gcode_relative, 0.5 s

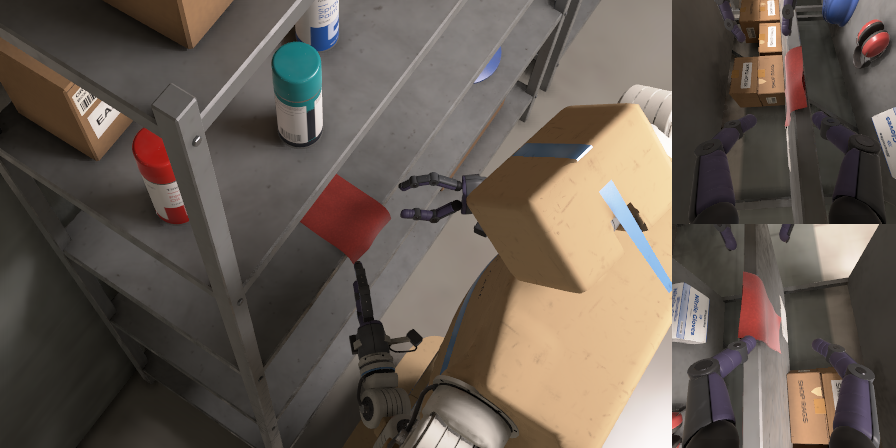R 319 -169 995, 79 61 -7, 17 -10 98, 66, tips 0 -41 146, 0 41 146. L 314 -2 967, 70 -71 -4, -2 3 -100, 65, tips 0 42 146, 0 -41 147. Camera 8 523 2578, 23 -34 -91, -83 -56 0

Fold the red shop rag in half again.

T1 G91 G1 X-7.2 Y3.8 Z-46.6 A-6.1 B-7.6 C4.6 S66.4
T2 G91 G1 X-1.8 Y-12.9 Z-18.9 A-0.6 B-1.0 C-0.6 S65.6
